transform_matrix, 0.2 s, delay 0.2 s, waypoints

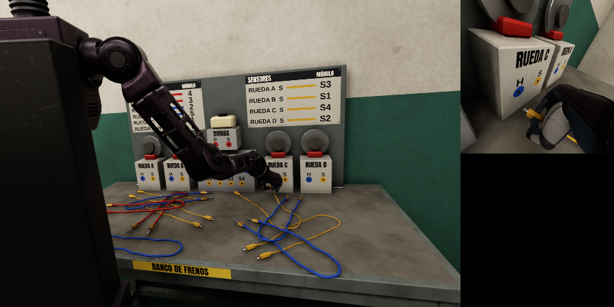R 394 -583 32, 44 0 -90, -1 -100 0, 4, tips 15 26 91, 15 47 92, 5 38 53, -9 36 47, -19 35 43. Base. Camera -575 -319 423, 97 -11 -22, -13 -99 -7
matrix: 0.896 -0.006 0.443 0.394 -0.007 -1.000 0.000 -0.583 0.443 -0.003 -0.896 0.032; gripper: 0.004; thumb: 0.015 0.026 0.091; index: 0.015 0.047 0.092; middle: 0.005 0.038 0.053; ring: -0.009 0.036 0.047; little: -0.019 0.035 0.043
base: 0.000 0.000 0.000

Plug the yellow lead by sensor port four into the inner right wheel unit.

matrix: 0.883 -0.209 0.421 0.385 -0.190 -0.978 -0.087 -0.610 0.430 -0.003 -0.903 0.047; gripper: 0.000; thumb: 0.016 0.032 0.088; index: 0.017 0.043 0.090; ring: -0.008 0.036 0.047; little: -0.018 0.034 0.043
